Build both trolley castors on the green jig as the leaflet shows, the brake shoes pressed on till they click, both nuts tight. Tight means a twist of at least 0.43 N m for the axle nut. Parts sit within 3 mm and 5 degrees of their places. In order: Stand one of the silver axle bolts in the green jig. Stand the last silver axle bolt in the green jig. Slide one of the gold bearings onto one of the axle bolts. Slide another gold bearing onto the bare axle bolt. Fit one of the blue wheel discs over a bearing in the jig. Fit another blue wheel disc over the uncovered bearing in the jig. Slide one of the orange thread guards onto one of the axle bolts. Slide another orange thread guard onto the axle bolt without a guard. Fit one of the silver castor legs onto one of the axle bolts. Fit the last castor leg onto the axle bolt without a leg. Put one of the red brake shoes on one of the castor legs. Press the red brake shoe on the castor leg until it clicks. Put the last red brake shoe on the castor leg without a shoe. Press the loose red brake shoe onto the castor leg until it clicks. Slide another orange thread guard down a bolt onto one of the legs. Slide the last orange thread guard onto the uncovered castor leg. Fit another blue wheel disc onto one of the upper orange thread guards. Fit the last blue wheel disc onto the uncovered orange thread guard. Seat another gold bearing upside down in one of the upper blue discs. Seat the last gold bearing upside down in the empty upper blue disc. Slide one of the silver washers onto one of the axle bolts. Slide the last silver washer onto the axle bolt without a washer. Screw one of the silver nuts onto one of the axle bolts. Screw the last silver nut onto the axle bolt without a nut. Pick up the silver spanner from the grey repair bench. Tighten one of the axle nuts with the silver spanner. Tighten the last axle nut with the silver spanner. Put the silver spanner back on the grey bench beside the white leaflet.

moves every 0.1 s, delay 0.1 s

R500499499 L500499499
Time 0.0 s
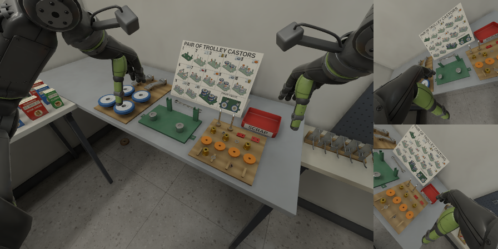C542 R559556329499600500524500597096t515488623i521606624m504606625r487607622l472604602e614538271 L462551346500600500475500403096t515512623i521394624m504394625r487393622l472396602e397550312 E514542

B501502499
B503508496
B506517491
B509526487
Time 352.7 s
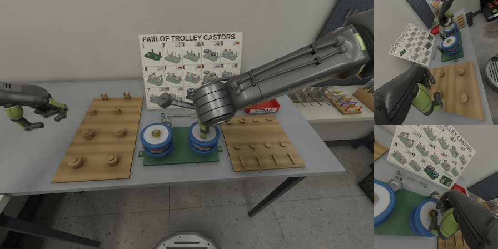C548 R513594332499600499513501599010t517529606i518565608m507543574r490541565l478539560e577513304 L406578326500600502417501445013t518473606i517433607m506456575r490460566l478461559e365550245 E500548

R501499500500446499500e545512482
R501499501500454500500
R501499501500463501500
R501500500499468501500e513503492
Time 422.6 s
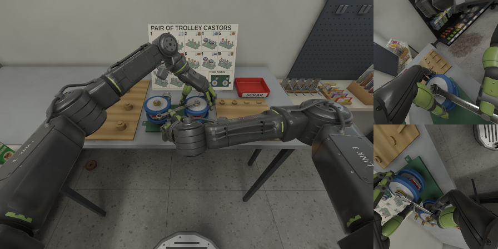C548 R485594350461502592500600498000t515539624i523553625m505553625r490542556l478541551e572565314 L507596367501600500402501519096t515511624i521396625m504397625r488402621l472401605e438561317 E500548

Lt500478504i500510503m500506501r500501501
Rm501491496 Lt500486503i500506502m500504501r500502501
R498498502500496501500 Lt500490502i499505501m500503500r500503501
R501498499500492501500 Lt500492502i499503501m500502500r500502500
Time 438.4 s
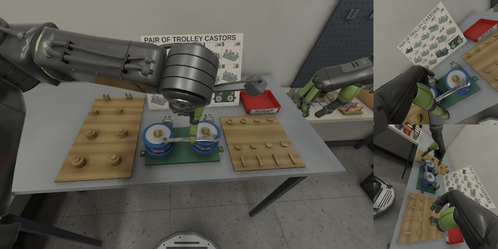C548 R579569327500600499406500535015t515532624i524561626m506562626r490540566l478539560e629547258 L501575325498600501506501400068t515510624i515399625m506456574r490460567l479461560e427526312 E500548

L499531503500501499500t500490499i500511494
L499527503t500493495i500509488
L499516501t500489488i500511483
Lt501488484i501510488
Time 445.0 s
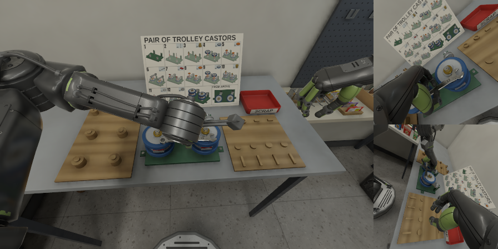C548 R579569327500600500406500535015t515532624i524561626m506562626r490540566l478539560e629547258 L499596326499600501505501400003t518467607i518443608m506456563r490457556l478458551e425539315 E500548

Lt500504501i499497500r500501500
Lt500506501i499495500
L499500499i499492500m500501505r500501502l501502502
Lt499502499m500500506r500501506l500501503
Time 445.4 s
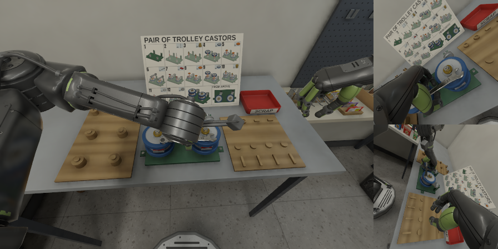C548 R579569327500600499406500535015t515532624i524561626m506562626r490540566l478539560e629547258 L499596326499600501505501400010t518472607i518439608m506456563r490458557l478458551e425539315 E500548

Lm500500506l500502505
Lm500500506l500501504
L501499500r500500502
L502499500m500500503r500500502l501500502
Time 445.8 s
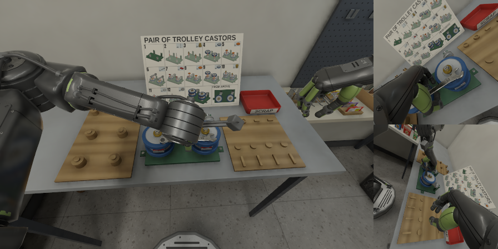C548 R579569327500600499406500535015t515532624i524561626m506562626r490540566l478539560e629547258 L499597326499600501505501400013t517472606i517434608m506456572r490459562l478461557e425539315 E500548

L502499499r500500502
Lm500500501r500500502l501500502
hold
Lr500501501
hold
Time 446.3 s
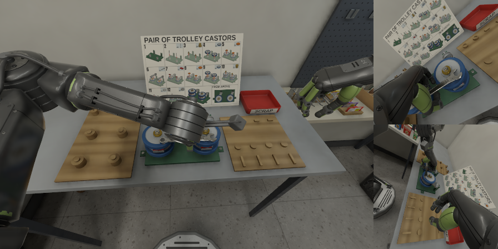C548 R579569327500600499406500535015t515532624i524561626m506562626r490540566l478539560e629547258 L500597326499600501505501400013t517472606i517434608m506456574r490460566l479461559e426539315 E500548

hold
Lt501495500i501505500
hold
Lt500496500i500505500
Li500505500
Lt500499500i501505500
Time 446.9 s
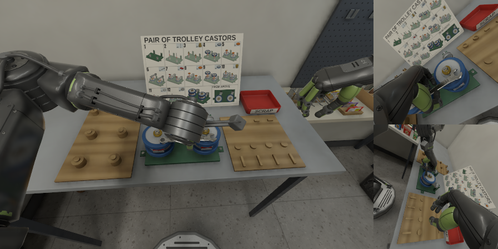C548 R579569327500600499406500535015t515532624i524561626m506562626r490540566l478539560e629547258 L500597326499600501505501400006t518468606i518438608m506456574r490460566l479461559e426539315 E500548

Lt500498500i501506500
Lt500502500i500503500
Lt500499499i500502498
L499500499t500497498i500503497m500500498r500499498l500500498
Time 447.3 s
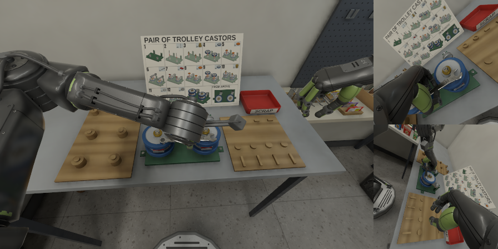C548 R579569327500600499406500535015t515532624i524561626m506562626r490540566l478539560e629547258 L500596326499600501505501400003t518468607i519443609m506456574r490460566l479461559e426539315 E500548

Lm500500497r500500497
Lt500496498i501504498m500500497r500500497l500500497
Lm500500497r500500497
Li501505498m500500497l500499498
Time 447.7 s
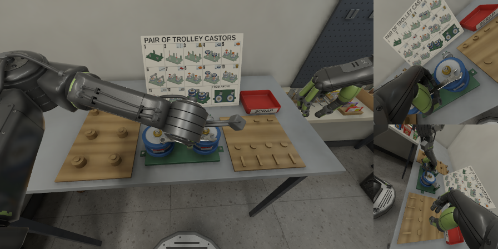C548 R579569327500600500406500535015t515532624i524561626m506562626r490540566l478539560e629547258 L500597326499600501505501400002t518467606i518442608m507456571r490460563l479461556e426539315 E500548

Lm500500497r500499498
hold
hold
L499499499
L499497499
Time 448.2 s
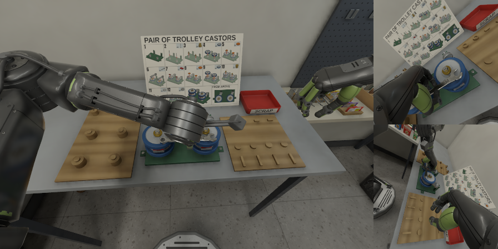C548 R579569327500600499406500535015t515532624i524561626m506562626r490540566l478539560e629547258 L500597326499600501505501400002t518467606i519442608m507456567r490459560l478460555e426539315 E500548

L499496499
L499494499
L498492499
L498490499t500496498i501506497m500500499r500499498l501500498
